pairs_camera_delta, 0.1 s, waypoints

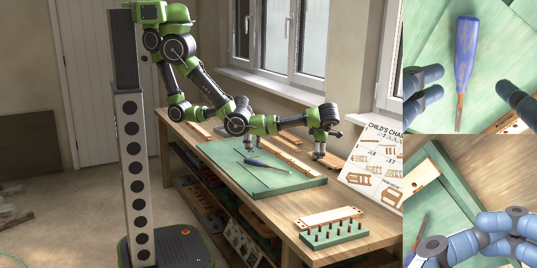R 478 93 1595, -3 88 47, -14 46 -87, 0, tips 0 26 128, 12 14 120, -12 13 120. L 261 64 1880, 16 96 23, 62 -27 73, 50, tips 0 34 145, 12 -33 146, -12 -33 146. Base. Camera 774, -3 -95 -32

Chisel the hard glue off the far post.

R: position x=+0 y=+1 z=+0 rotation rx=-0.5 ry=-0.3 rz=-0.6 thumb thumb_x=+0 thumb_y=-22 thumb_z=+16 index index_x=+0 index_y=-2 index_z=-8 middle middle_x=+0 middle_y=-2 middle_z=-8 | L: position x=+2 y=+15 z=+1 rotation rx=-0.3 ry=-0.4 rz=+0.0 grip=+1 thumb thumb_x=+0 thumb_y=-1 thumb_z=+0 index index_x=+0 index_y=+0 index_z=+0 middle middle_x=+0 middle_y=+0 middle_z=+0 | base forward=+0 left=+0 turn_left=-0.1
